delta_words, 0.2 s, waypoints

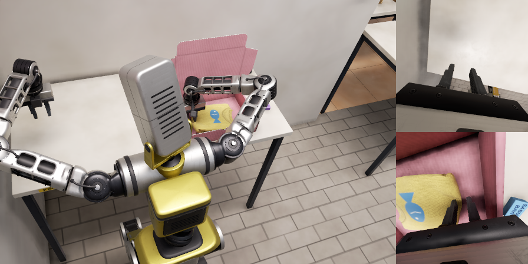R 79 1162 1032, 7 100 2, -95 7 -32, 22. L -477 985 857, 0 100 0, 93 0 37, 36. Base. Camera 1196, 7 77 64, 100 -9 0

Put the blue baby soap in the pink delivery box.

R left 3 up 4 near 1 tipnear 1 tipleft 3 L right 0 open 1 B500500500
